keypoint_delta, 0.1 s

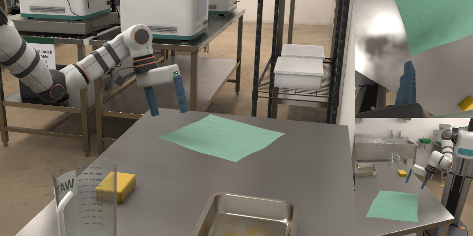R -57 451 1344, 23 96 -18, 74 -30 -60, 96. Camera 523, 0 33 94, 100 0 0

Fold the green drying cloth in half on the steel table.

R500503498530488481470514527
